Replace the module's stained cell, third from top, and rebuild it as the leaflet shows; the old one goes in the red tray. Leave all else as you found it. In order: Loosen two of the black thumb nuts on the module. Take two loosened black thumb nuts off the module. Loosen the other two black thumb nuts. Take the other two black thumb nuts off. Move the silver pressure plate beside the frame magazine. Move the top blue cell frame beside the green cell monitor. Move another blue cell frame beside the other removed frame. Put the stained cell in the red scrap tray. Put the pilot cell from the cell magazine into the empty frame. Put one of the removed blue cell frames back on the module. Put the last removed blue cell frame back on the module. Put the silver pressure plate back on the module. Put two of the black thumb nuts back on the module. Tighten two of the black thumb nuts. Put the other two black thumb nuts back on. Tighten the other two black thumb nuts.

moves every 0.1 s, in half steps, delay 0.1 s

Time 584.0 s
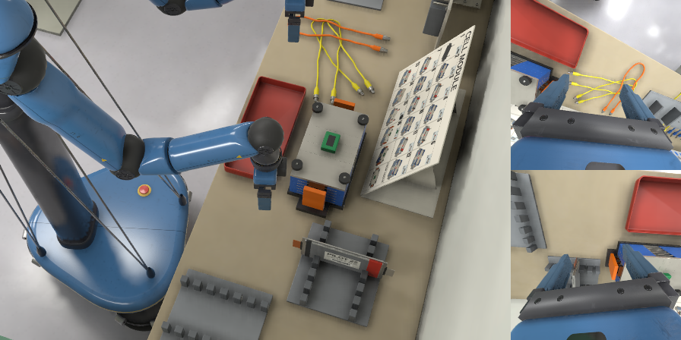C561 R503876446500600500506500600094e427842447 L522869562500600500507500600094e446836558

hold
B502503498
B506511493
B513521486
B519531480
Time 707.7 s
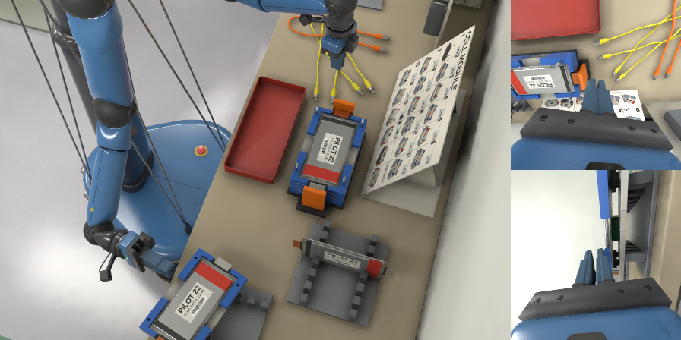C561 R452893404581472448519596478009e415850487 L549874533505600497555500584004e482841574

R582442553475506471503
R586448553483504476503
R588456553492500483495
R590464555497498490500
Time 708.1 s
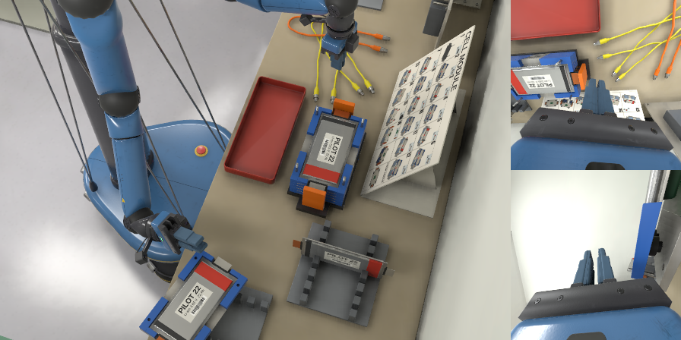C561 R471881416572451451535587465012e416850496 L549874533505600497555500584004e482841574

R593472556500498496500
R593482562500496500500
R592490569498496504500
R585500579501494510500
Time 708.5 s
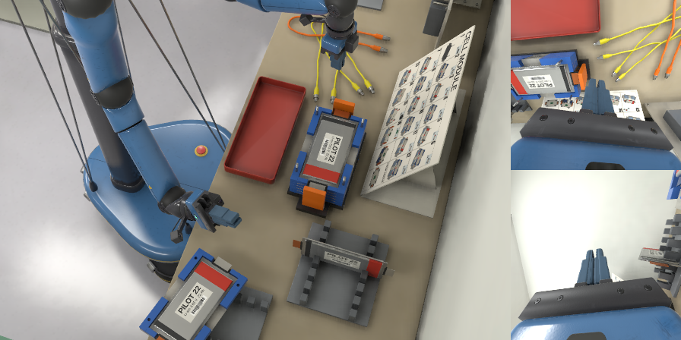C561 R491877429572450452536586465005e411849499 L549874533505600497555500584004e482841574

R576506590503492512500
R567510597507490511500
R560514604511488511500
R556516609513484513500
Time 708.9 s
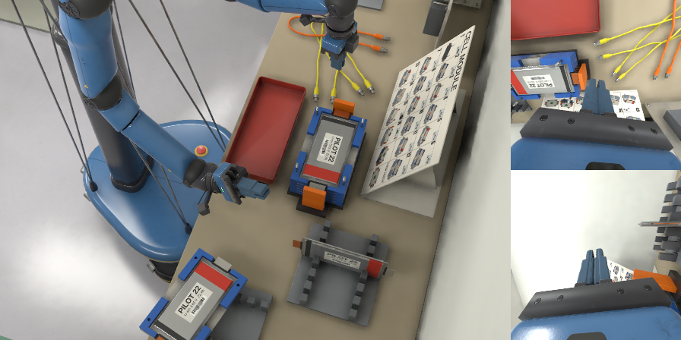C561 R506879450579459454531591472005e405849497 L549874533505600497555500584004e482841574

R554520609518482514500
R552526609520480518500
R548534609518480522500
R540544608517482526500
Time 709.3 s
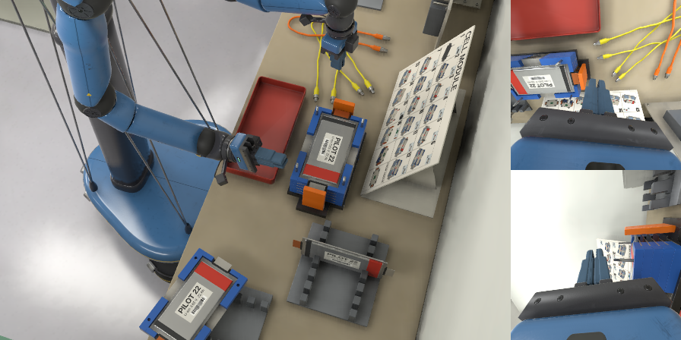C561 R517885473588476460522597488005e403849491 L549874533505600497555500584004e482841574

R533556605515484529500
R525560586513486527500
R517558563509490523500
R510546535506494515500
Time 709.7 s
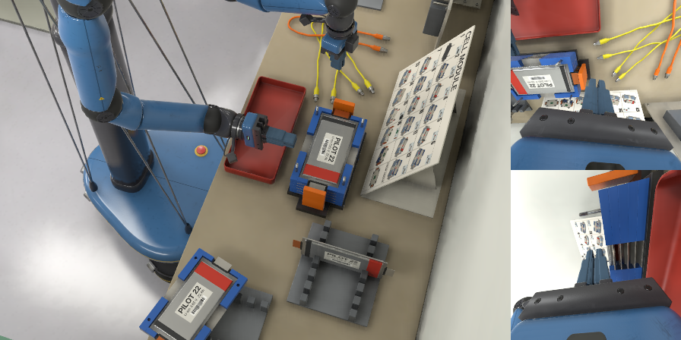C561 R522898491594497467503600499005e408849489 L549874533505600497555500584004e482841574

R508530515503496506500
R502518504
R502508500
hold
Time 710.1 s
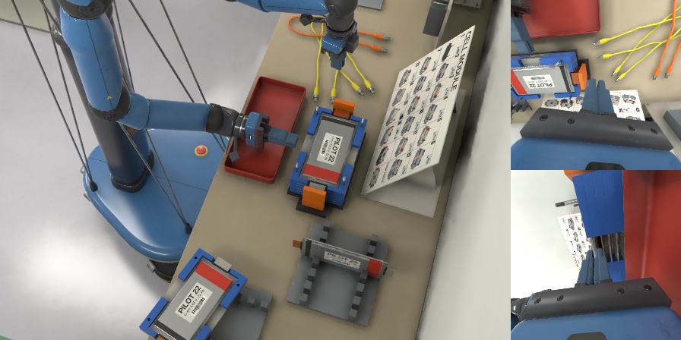C561 R523902493595499468501600500005e411850490 L549874533505600497555500584004e482841574

hold
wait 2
R502500500
R504500498
R506500497
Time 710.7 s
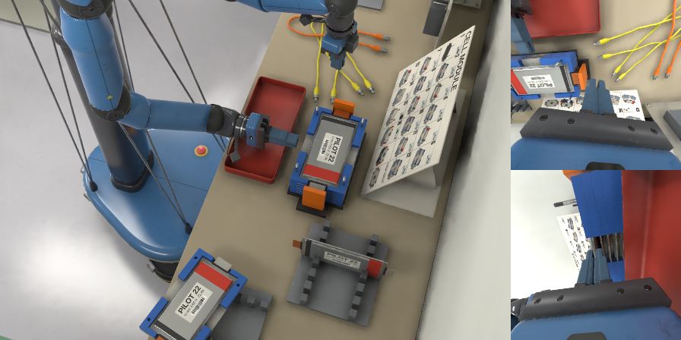C561 R524902493595500468500600500005e412850491 L549874533505600497555500584004e482841574

R508502497
R510502497500500502500
R512500497
R512498497
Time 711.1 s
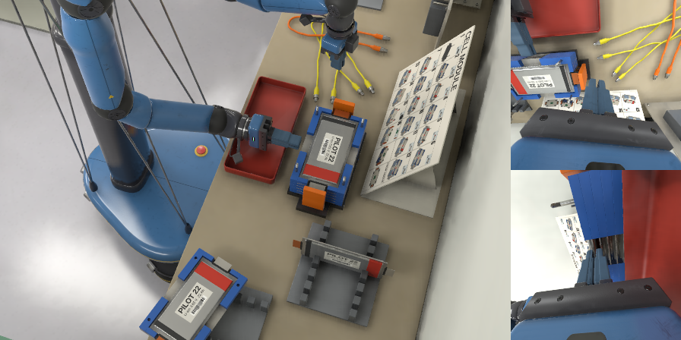C561 R526903492595500468500600500005e413850491 L549874533505600497555500584004e482841574

R510500497
R510500497
R510500497
R512498497
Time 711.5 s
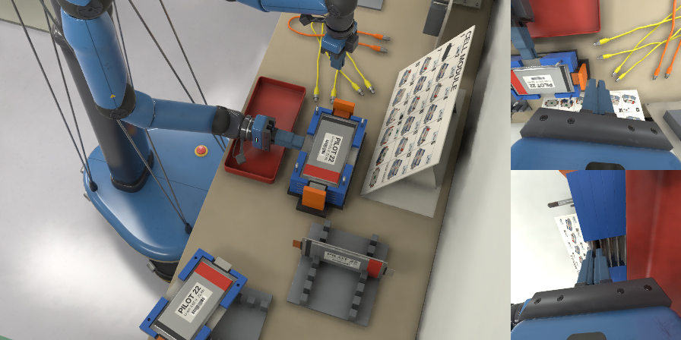C561 R527903492595500468500600500005e415850492 L549873533505600497555500584004e482841574

R500500500
hold
hold
hold
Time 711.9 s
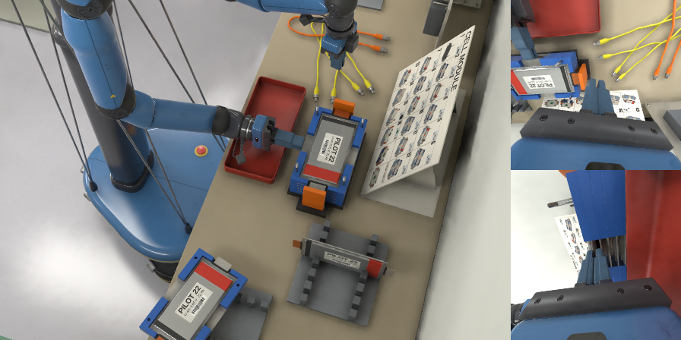C561 R527903492595500468500600500005e414850492 L549874533505600497555500584004e482841574

hold
hold
hold
R498498500
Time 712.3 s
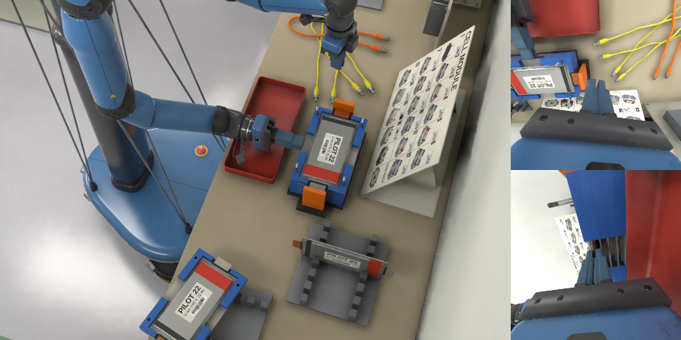C561 R527903492595500468500600500005e414850492 L549874533505600497555500584004e482841574

hold
hold
R502498500
R506498499
R508498499
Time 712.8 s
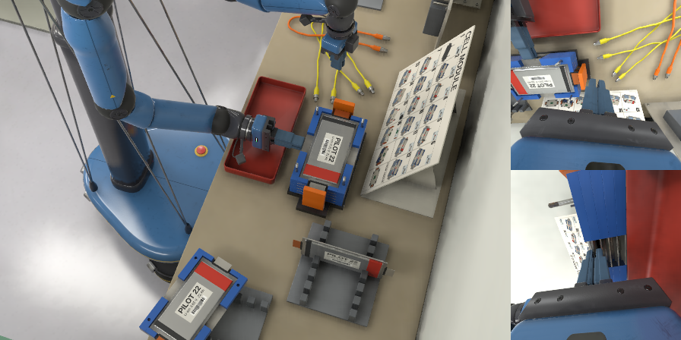C561 R527903492595501468500600500005e414850492 L549874533505600497555500584004e482841574

R512498497
R516500496
R502500500
hold
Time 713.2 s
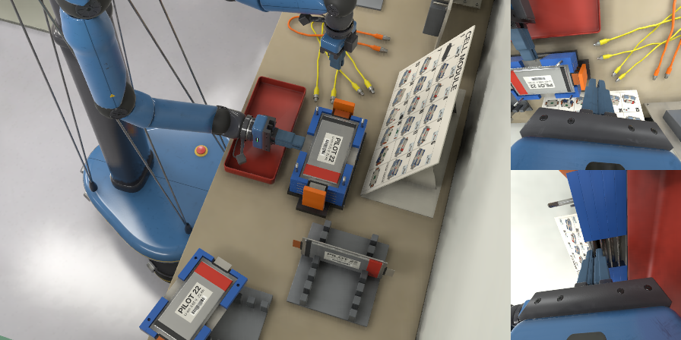C561 R527903492595501468499600500005e414850492 L548873533505600497555500584004e482841574

hold
hold
R502500500
hold
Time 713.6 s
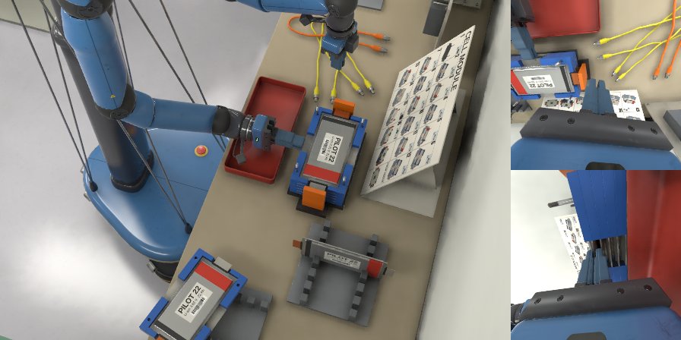C561 R527903492595500468500600500005e414850492 L549874533505600497555500584004e482841574

R502500500
R500500500
R498502500
R500502500
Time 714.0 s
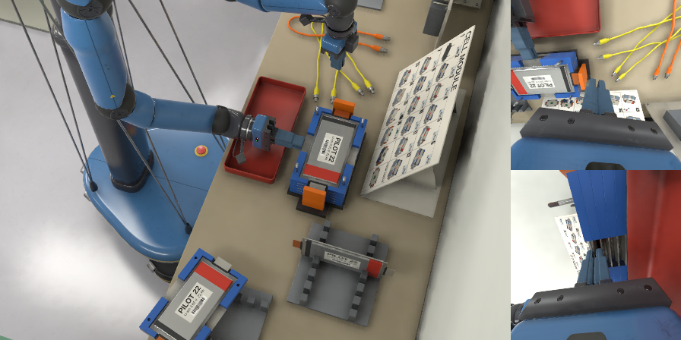C561 R527903492595500468500600500005e414850492 L549874533505600497555500584004e482841574

R502500500
R506500499
R510500497
R514500497
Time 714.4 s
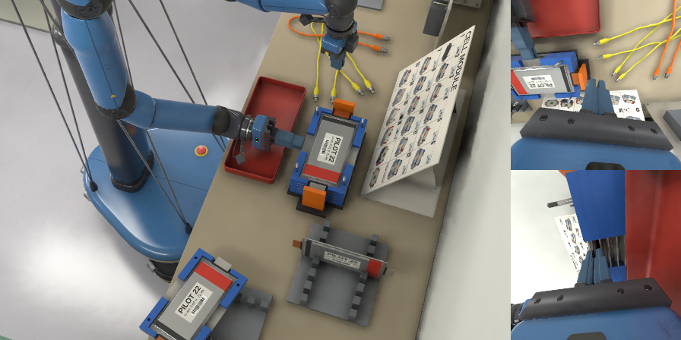C561 R527903492595500468500600500005e415850492 L549873533505600497555500584004e482841574

R502500500
hold
hold
hold
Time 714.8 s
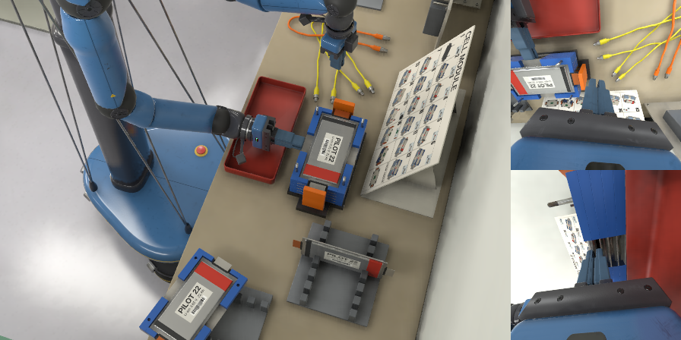C561 R527903492595500468500600500005e415850492 L549874533505600497555500584004e482841574

hold
hold
R500500500
R498500500
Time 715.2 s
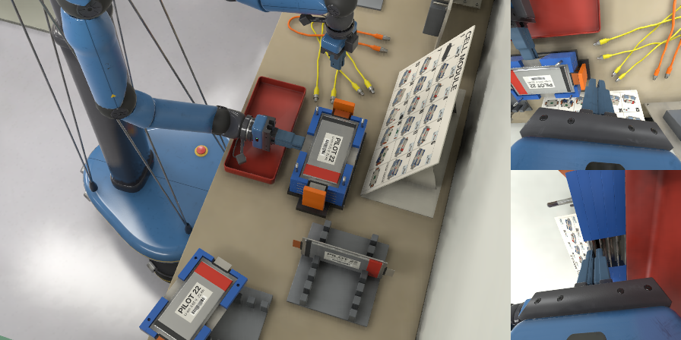C561 R527903492595500468500600500005e415850492 L549874533505600497555500584004e482841574

R492500503
R486500503
R484498504
R487498505
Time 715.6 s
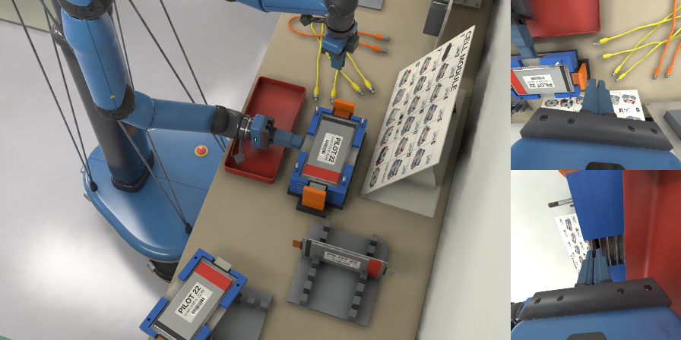C561 R525903492595501468499600500005e413850491 L549874533505600497555500584004e482841574

R492500503
R496500502
R498500500
R498500500
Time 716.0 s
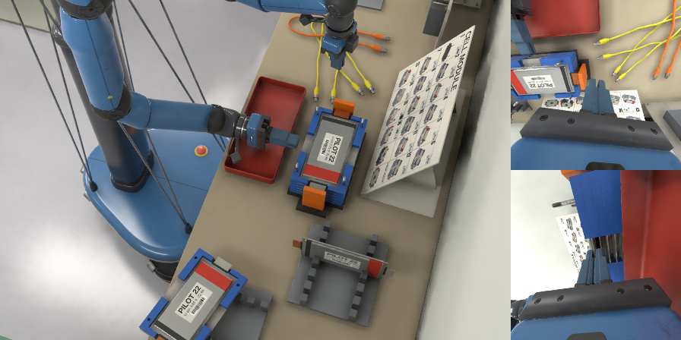C561 R524903493595500468500600500005e412850491 L549874533505600497555500584004e482841574

hold
hold
hold
hold
R494500503
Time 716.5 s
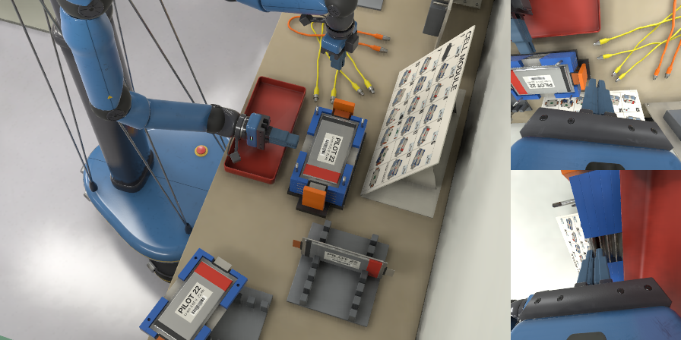C561 R524903493595500468500600500005e412850491 L549874533505600497555500584004e482841574

R488500503
R477500507
R469498509
R473498509
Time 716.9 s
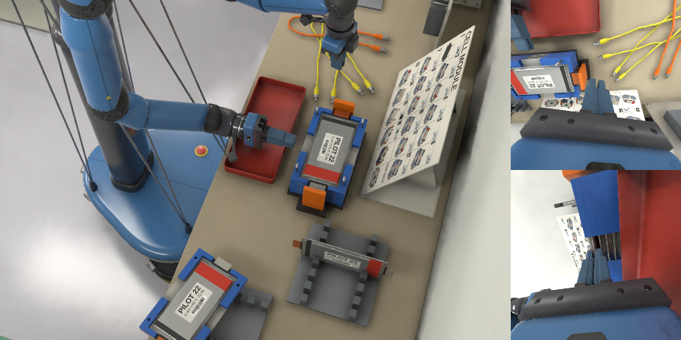C561 R520903494595501468499600500005e409849489 L549874533505600497555500584004e482841574

R485498506
R508496499
R527498491
R531500491
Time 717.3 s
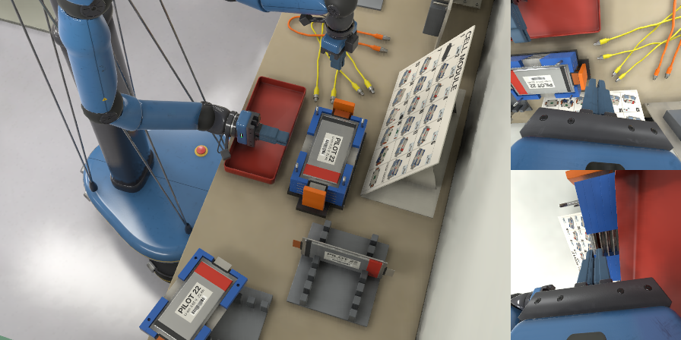C561 R519903494595500468500600500005e409850489 L549874533505600497555500584004e482841574

R521500494
R512500497
R506498497
hold
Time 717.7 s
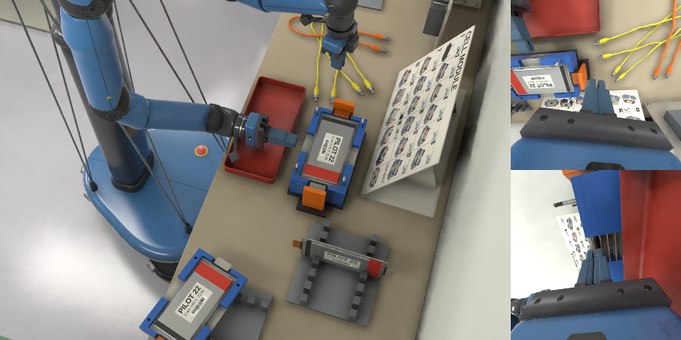C561 R523903493595500468500600500005e411850490 L549874533505600497555500584004e482841574

hold
hold
R502500500
hold
R504498500
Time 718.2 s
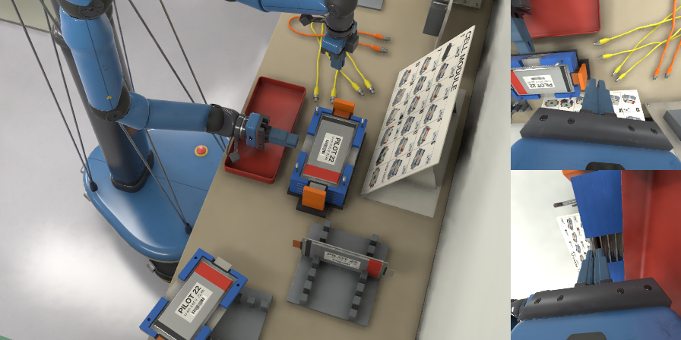C561 R524903493595500468500600500005e411850490 L549874533505600497555500584004e482841574

R506498497
R510498497
R510500497
R510500497
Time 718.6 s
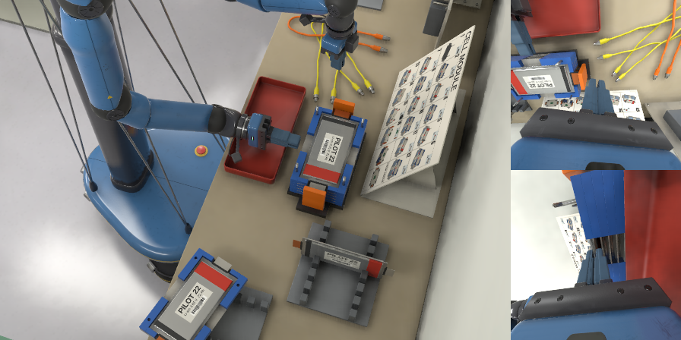C561 R525902492595500468500600500005e413850491 L549874533505600497555500584004e482841574

R510500497
R510500497
R510498497
R510498497
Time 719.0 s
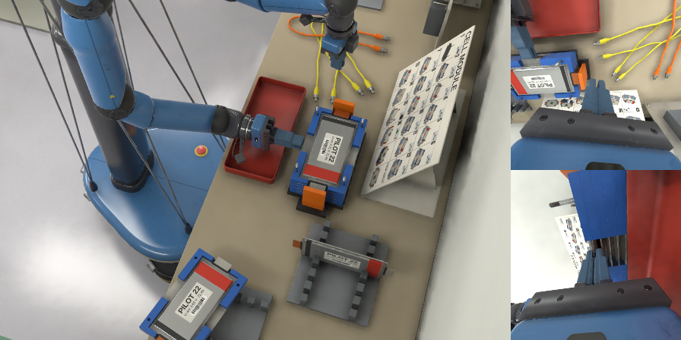C561 R527903492595500468500600500005e414850492 L549874533505600497555500584004e482841574

R512500495
R512500495
R510500497
R510500499
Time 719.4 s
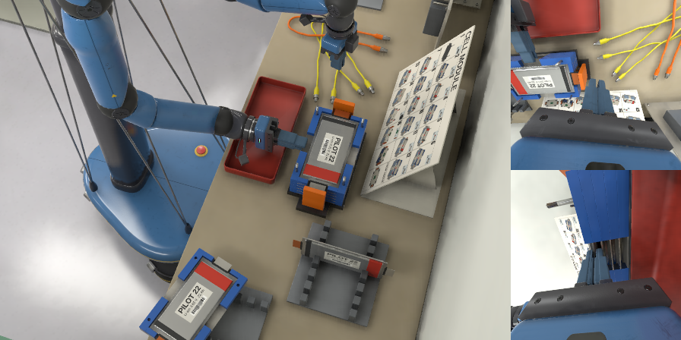C561 R530902491595500468500600500005e416850492 L549874533505600497555500584004e482841574

R510500497
R508498497
R504500498
R502500498
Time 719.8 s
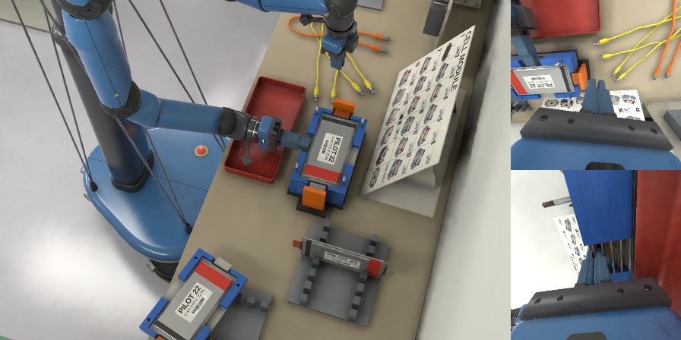C561 R532902490595500468500600500005e418850493 L549874533505600497555500584004e482841574

hold
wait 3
R500500502500500500495
hold
hold
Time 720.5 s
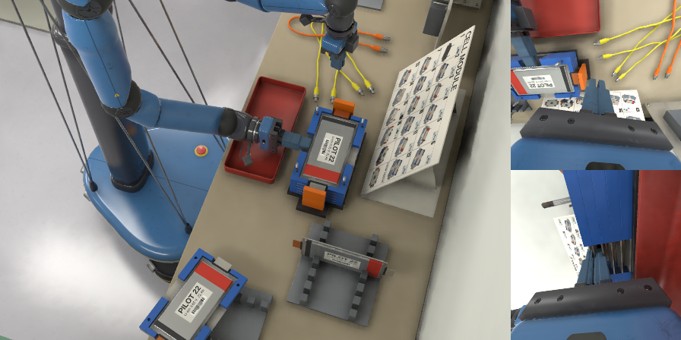C561 R532902490595500468500600500005e418850493 L549874533505600497555500584004e482841574

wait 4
R500498500
R500498500500500498500
hold
R500496500
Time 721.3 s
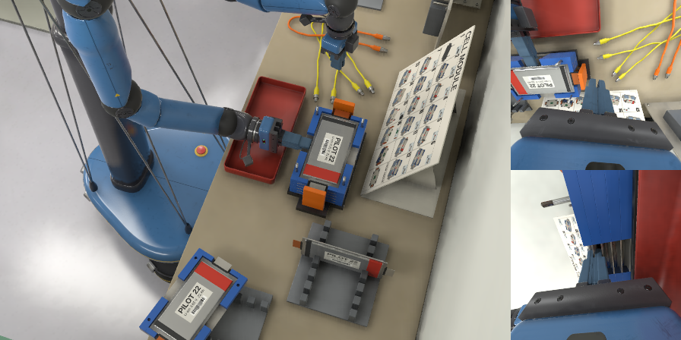C561 R532903490595500468500600500002e418850493 L549874533505600497555500584004e482841574

R500492500500500496500
R500486500
R500480500
R500472500
R500466500
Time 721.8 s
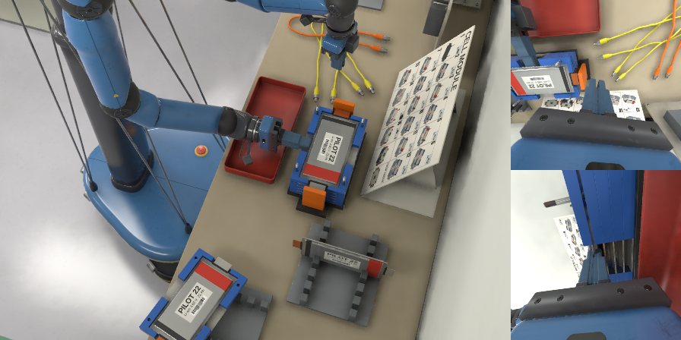C561 R532901490595501468500600501002e415850492 L549874533504600497555500584004e482841574

R500464500
R500460500
R500460500
R500462500
